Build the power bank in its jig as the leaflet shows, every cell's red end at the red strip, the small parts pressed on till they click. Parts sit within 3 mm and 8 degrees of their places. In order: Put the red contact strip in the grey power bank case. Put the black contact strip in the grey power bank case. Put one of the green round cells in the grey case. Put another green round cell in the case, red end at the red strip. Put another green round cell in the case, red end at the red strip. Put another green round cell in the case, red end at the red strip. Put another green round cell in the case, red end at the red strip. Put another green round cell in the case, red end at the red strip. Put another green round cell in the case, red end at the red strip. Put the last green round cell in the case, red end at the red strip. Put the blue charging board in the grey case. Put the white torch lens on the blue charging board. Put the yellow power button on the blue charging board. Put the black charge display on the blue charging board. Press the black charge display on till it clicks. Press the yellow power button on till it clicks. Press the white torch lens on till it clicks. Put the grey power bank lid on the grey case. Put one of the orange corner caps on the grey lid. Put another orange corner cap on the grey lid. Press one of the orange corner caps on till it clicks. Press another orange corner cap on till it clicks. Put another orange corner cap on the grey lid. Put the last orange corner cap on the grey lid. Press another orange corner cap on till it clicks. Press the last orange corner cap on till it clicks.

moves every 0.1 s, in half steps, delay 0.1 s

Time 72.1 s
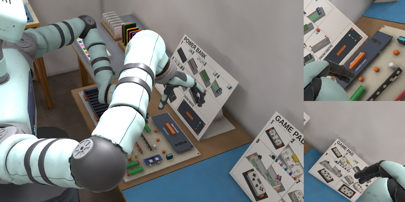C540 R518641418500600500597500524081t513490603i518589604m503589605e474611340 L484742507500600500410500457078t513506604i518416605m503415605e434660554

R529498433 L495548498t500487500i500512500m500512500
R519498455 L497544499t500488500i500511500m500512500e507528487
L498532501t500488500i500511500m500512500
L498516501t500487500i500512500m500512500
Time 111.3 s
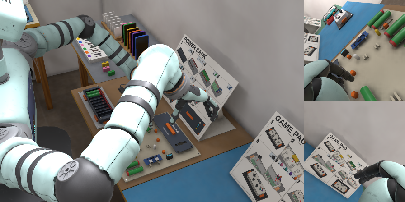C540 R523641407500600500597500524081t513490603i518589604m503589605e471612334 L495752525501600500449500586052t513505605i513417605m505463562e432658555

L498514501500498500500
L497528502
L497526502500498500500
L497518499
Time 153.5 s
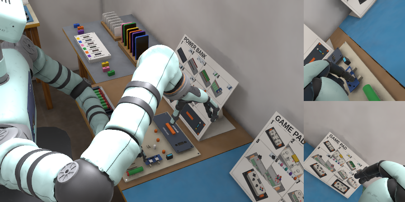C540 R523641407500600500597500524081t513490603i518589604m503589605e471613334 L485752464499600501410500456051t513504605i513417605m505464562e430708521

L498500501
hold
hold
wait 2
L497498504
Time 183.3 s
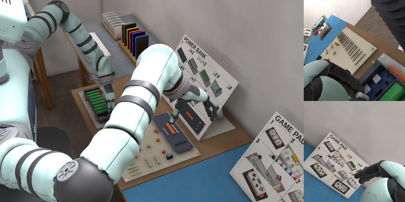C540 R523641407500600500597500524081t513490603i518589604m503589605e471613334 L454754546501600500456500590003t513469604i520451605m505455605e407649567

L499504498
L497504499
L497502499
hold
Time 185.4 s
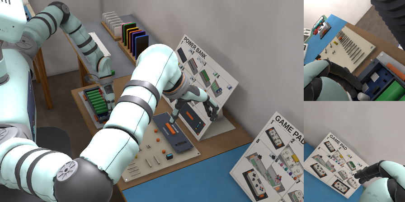C540 R523641407500600500597500524081t513490603i518589604m503589605e471613334 L454755546501600500456500590020t513477604i520443605m505446604e407650567

L500494496m500491503
L504474486t500505501m500491502
L513454470t501498500
L529458438t501496499m500501500
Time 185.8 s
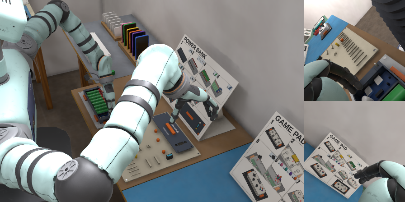C540 R523641408500600500597500524081t513490603i518589604m503589605e471613334 L455750544501600500456500590030t512483605i520443605m505437606e407646567

L542474408m500505499
L552488391t500497499m500506499
L553496386
L554496387
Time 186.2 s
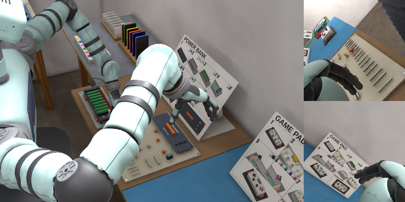C540 R523641407500600500597500524081t513490603i518589604m503589605e471613334 L466748522501600500456500590023t513479604i520443605m505442606e420645562

L552494388
L552496388
L552498388
L548504398
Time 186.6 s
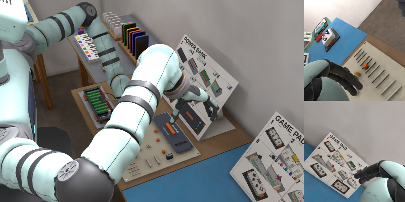C540 R523641407500600500597500524081t513490603i518589604m503589605e471613334 L479747497500600500456500590023t513478604i520443605m505443605e440645550

L541510413
L525518442
L511524471
L504516491
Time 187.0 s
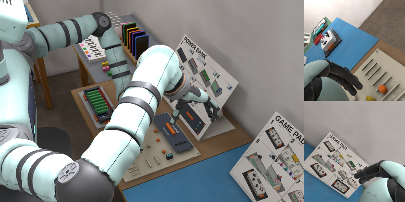C540 R523641407500600500597500524081t513490603i518589604m503589605e471613334 L485752484500600500456500590023t513478604i520443605m505443605e450649540

hold
hold
hold
L497512499t500501500m500501500
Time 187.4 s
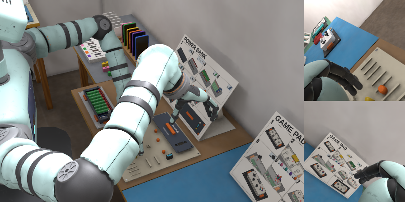C540 R523641407500600500597500524081t513490603i518589604m503589605e471613334 L485753483501600500456500590023t513478604i520443605m505443605e450650540

L497524499t500497499i500502499m500503499
L497522499t500500501i500501500m500501500
L496514500i500499500
L498506501m500499500
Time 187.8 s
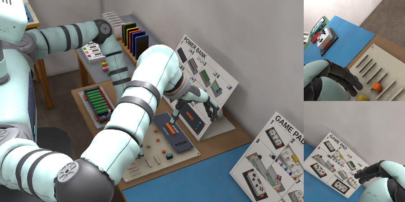C540 R523641407500600500597500524081t513490603i518589604m503589605e471613334 L485758483501600500456500590021t513478605i520444605m505444605e450655539

Li500499500
hold
Lt500500499
Lt500495499i500502500m500502500
Lt500493499i500504500m500505500
Lt500495500i500504500
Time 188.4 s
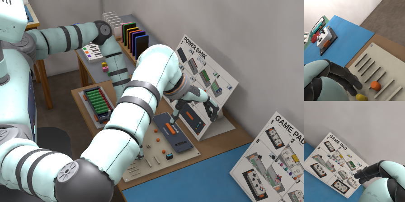C540 R523641407500600500597500524081t513490603i518589604m503589605e471613334 L485758483501600500456500590019t513476604i520444605m505445605e450656539

Lt500496500i500504500m500505500
Lt500497500i500504500m500505500
Lt500496500i500504500m500505500
Lt500496500i500505500m500505500
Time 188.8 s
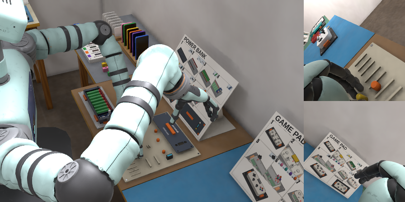C540 R523641407500600500597500524081t513490603i518589604m503589605e471613334 L485758483501600500456500590008t513471604i520449605m505451605e450656539

Lt500496500i500505500m500505500
Lt500501500i500505500m500501500
Lt500499499i500501499m500501499
Lt500494498i499501499m500503498
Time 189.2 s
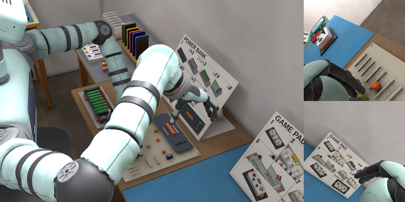C540 R523641407500600500597500524081t513490603i518589604m503589605e471613334 L485758483501600500456500590004t513470605i521454606m506454606e450655539

Lt501489497i499502499m500504498
Lt501492498i499502499m500503499
L497494499i499503499
L497472499
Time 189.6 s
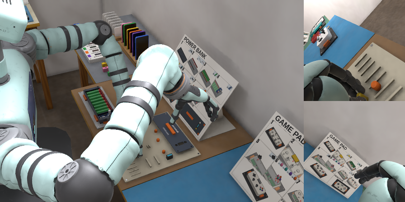C540 R523641407500600500597500524081t513490603i518589604m503589605e471613334 L485758483501600500456500590002t513468604i520452605m506454605e450656539

L496448505t500495498
L475442530t500494498i499504499m499504498
L457448558t500493498
L443468578t500492497i499505498
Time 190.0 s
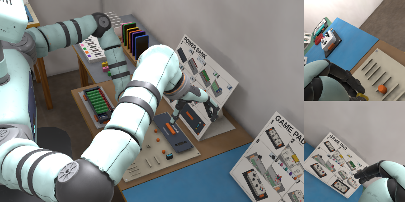C540 R523641407500600501597500524081t513490603i518589604m503589605e471613334 L482748488501600500456500590002t513468604i520452605m505455605e445644546

L435488589m500504498
L434498592t501491497
L435502593
L434500592
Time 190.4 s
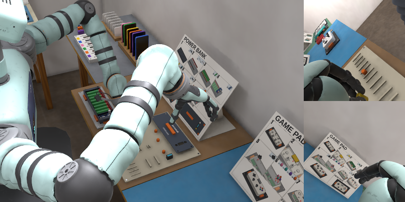C540 R523641407500600500597500524081t513490603i518589604m503589605e471613334 L469746507501600500456501590001t513468604i520453605m505455605e427643559

L435496589e410498539
L435496589e407500531
L435500589e419498522
L438506585t500494498i499504499e431498516
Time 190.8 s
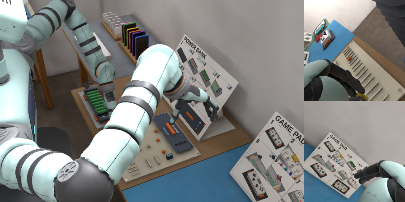C540 R523641407500600500597500524081t513490603i518589604m503589605e471613334 L456745524501600500456501590001t513467604i520453605m505455605e411642565

L444514577t500493498
L463522553
L482528526
L493520508
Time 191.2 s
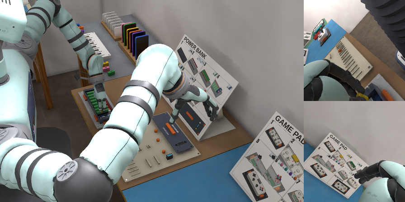C540 R523641407500600500597500524081t513490603i518589604m503589605e471613334 L445750541501600500456501590001t513468604i520453605m505455605e399645568

hold
hold
hold
hold
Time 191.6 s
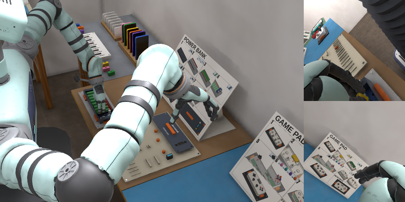C540 R523641407500600500597500524081t513490603i518589604m503589605e471613334 L444752542501600500456500590001t513468604i520453605m505455605e399646568

hold
L499506498
L499512498
L499508498
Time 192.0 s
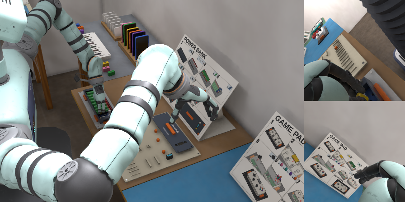C540 R523641407500600500597500524081t513490603i518589604m503589605e471613334 L444753541501600500456500590001t513468604i520453605m505455605e400647568

hold
hold
hold
hold
L499498498
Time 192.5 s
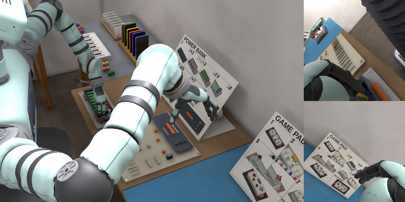C540 R523641407500600500597500524081t513490603i518589604m503589605e471613334 L444754541501600500456500590001t513468604i520453605m505455605e400647568

L499500498
L499502498
L499504498
L499506498
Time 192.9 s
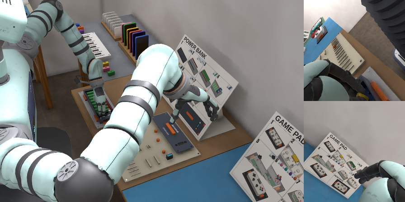C540 R523641407500600500597500524081t513490603i518589604m503589605e471613334 L444755541501600500456500590001t513468604i520453605m505455605e400648568

hold
hold
hold
Lt500496499i500503499m500501500
Lt500501500i500501500m500501500
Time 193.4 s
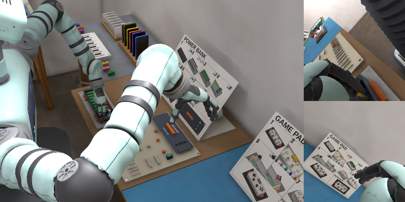C540 R523641407500600500597500524081t513490603i518589604m503589605e471613334 L444756541501600500456500590001t513468604i520453605m505455605e401649568

Li500499500m500499500
L499496498t500502500i500498500m500498500
Lt500502500i500497500m500497500
Lt500503500i500497500m500497500
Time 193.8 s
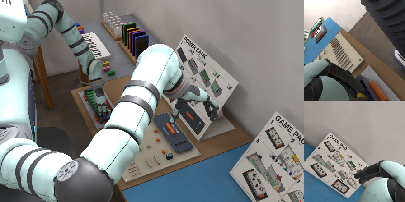C540 R523641407500600500597500524081t513490603i518589604m503589605e471613334 L444755541501600500456500590005t513470604i520451606m506453605e401649568

Lt500507500i499492500m500491500
Lt500507500i500494500
hold
Lt500505500
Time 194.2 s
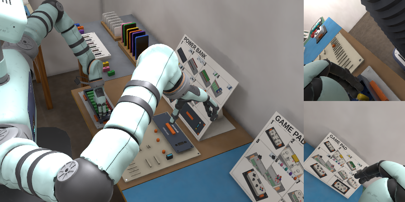C540 R523641407500600500597500524081t513490603i518589604m503589605e471613334 L444755541501600500456500590017t513475604i520444606m506445605e401649568

Lm500499500
Lt500505501
hold
Lt500505501
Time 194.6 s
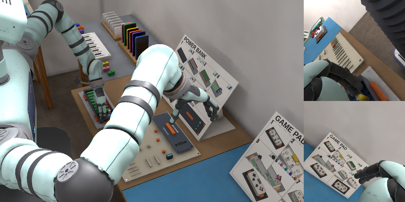C540 R523641407500600500597500524081t513490603i518589604m503589605e471613334 L444755541501600500456500590020t513476604i520444606m506444605e401649568

Lt500505501
Lt500505501
L503484496t500506501
L510460490
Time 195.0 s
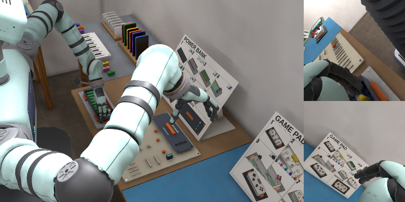C540 R523641407500600500597500524081t513490603i518589604m503589605e471613334 L444755541501600500456500590020t513477604i520444606m506444605e401649568

L533454473t500501500
L565466448t500497500
L586482432
L593494425
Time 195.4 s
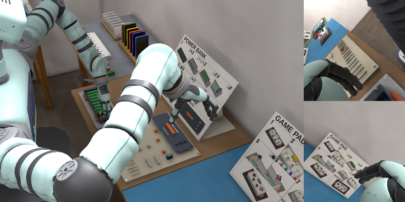C540 R522641407500600500597500524081t513490603i518589604m503589605e471613334 L452748535501600500456500590024t513481605i520444606m506444605e405644567

L594496422
L594496422
L592494423
L592494423
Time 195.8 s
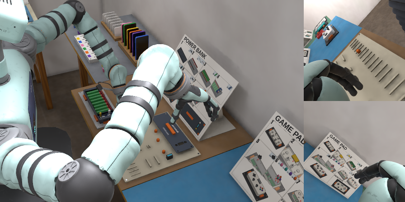C540 R523641407500600500597500524081t513490603i518589604m503589605e471613334 L476748517500600500457500590022t513478605i520444606m506444605e431646557

L594494422
L594494422
L592496423
L591496424
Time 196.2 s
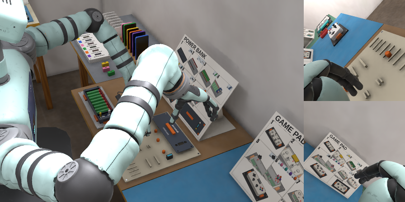C540 R523641407500600500597500524081t513490603i518589604m503589605e471613334 L497747500500600500457500590022t513478605i520444606m506444605e448649542

L586500429
L579508436
L558520452
L531530474
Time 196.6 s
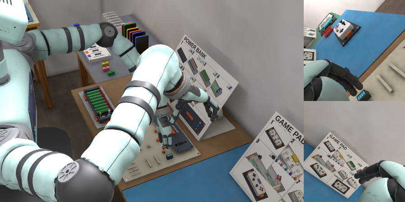C540 R523641407500600500597500524081t513490603i518589604m503589605e471613334 L516749485500600500457500590022t513478605i520444606m506444605e459657526

L510524490
L500512500
hold
L497498502
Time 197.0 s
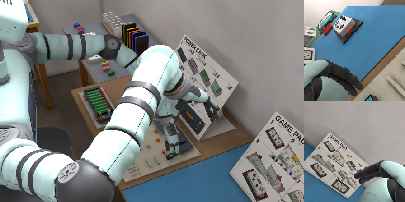C540 R523641407500600500597500524081t513490603i518589604m503589605e471613334 L519753483500600500457500590022t513478605i520444606m506444605e459661523

hold
hold
hold
L497496504
hold
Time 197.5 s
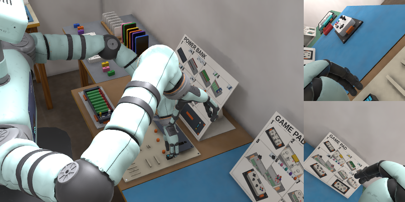C540 R523641407500600500597500524081t513490603i518589604m503589605e471613334 L519753483501600500456500590022t513478605i520444606m506444605e459661523

hold
hold
L497510499t500501500i500498500m500498500
L497522499
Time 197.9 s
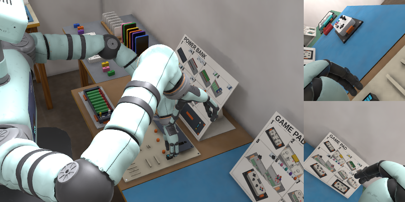C540 R523641407500600500597500524081t513490603i518589604m503589605e471613334 L519754483501600500456500590022t513478605i520443606m506443605e459662523

L499520498
L499514498
L498506501
hold
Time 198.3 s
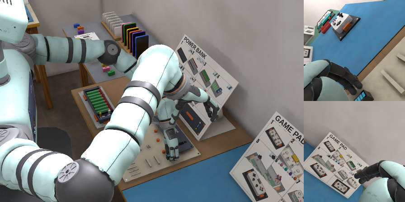C540 R523641407500600500597500524081t513490603i518589604m503589605e471613334 L519758483501600500456500590025t513479605i520442606m506442605e459666522

hold
Lt500496500i500504500m500503500
L497496502t500493500i500506500m500505500
Li500506500m500505500
Lt500494500i500506500m500505500
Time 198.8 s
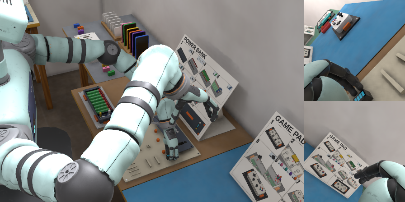C540 R523641407500600500597500524081t513490603i518589604m503589605e471613334 L519758483501600500456500590015t513474605i520447606m506446605e459666522

Lt500494500i500506500m500505500
Lt500494500i500507500m500505500
Lt500496499i499503499m500501499
Lt501492497i499504498m500502498
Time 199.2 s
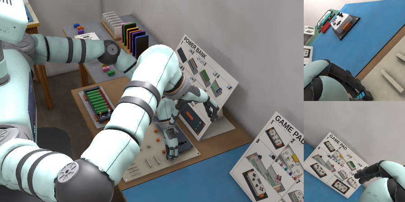C540 R523641407500600500597500524081t513490603i518589604m503589605e471613334 L519758483501600500456500590010t512472606i521451607m506449606e459666522

L498494501t501488495i498505497m499504497
L497472499
L492448502
L471440521m500504499
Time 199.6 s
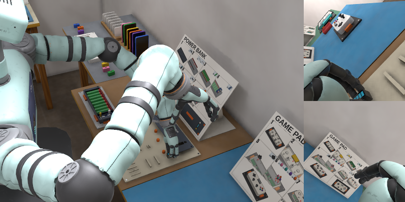C540 R523641407500600500597500524081t513490603i518589604m503589605e471613334 L518753483501600500456500590009t512471604i520450605m505449605e459660524

L449444544t502490497
L430464560
L419486568
L416496572
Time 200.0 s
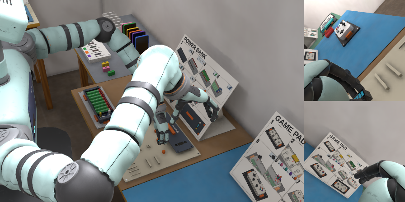C540 R523641407500600501597500524081t513490603i518589604m503589605e471613334 L505745495502600500456500590009t512471604i520450605m505449605e451649539

L415500570
L415500570
L416498572
L416498572
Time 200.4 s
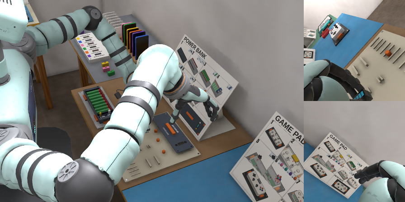C540 R523641407500600500597500524081t513490603i518589604m503589605e471613334 L487745510502600500456501590009t512471604i520450605m505449605e437646553

L416500572
L416498572
L416498572
L418498571
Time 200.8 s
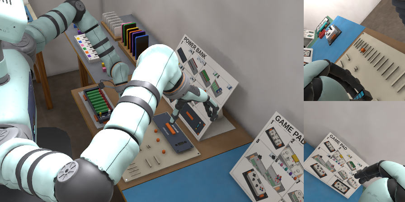C540 R523641407500600500597500524081t513490603i518589604m503589605e471613334 L469745526501600500456501590009t512471604i520450605m505449605e419644563

L420498570
L422502566
L429508558
L450516542
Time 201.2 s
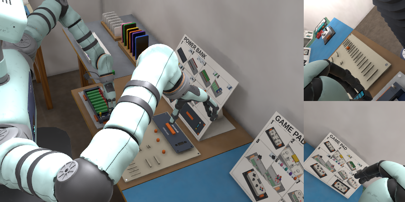C540 R523641407500600500597500524081t513490603i518589604m503589605e471613334 L452746540501600500456501590009t512471604i520450605m505449605e403643567

L470522524
L487516510
hold
hold
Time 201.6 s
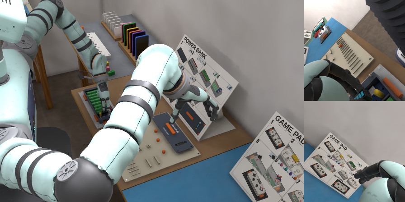C540 R523641407500600500597500524081t513490603i518589604m503589605e471613334 L449750544501600500456501590009t512471604i520450605m505449605e402645567

L497496499
L497498499
L499508498500494500500
L499518498500488500500
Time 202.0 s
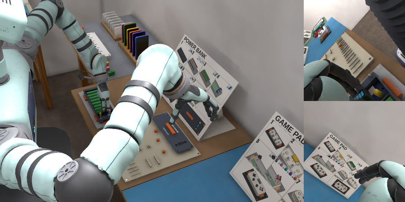C540 R523641407500600500597500524081t513490603i518589604m503589605e471613334 L449751544501600500455501589009t512471604i520450605m505449605e402646567

L499518498
L499514498
L499506498
hold
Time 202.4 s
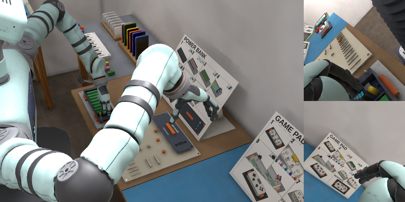C540 R523641407500600500597500524081t513490603i518589604m503589605e471613334 L449755544501600500452501588009t512471604i520450605m505449605e402649567

hold
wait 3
L500496496t501490497m500505498
hold
hold
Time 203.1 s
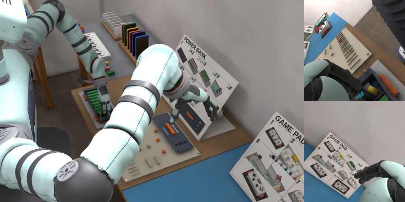C540 R523641407500600500597500524081t513490603i518589604m503589605e471613334 L449754543501600500452500588009t512471604i520450605m506449605e402648567

hold
L498498501500498500500
L499500503
L498502501
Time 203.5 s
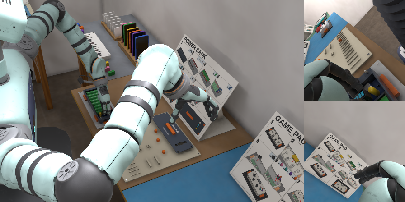C540 R523641407500600500597500524081t513490603i518589604m503589605e471613334 L449755544501600500451500587009t512471604i520450605m506449605e402649567

L499502498
L499502498
L499502498
hold
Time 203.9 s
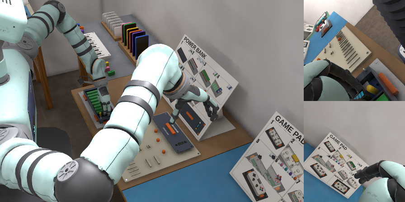C540 R523641407500600500597500524081t513490603i518589604m503589605e471613334 L449756544501600500451500587009t512471604i520450605m506449605e403650567

hold
hold
Lt501495499i500503499m499503499
L499496498t501500500i500501500m500501500
Lt500501500i500499500m500499500
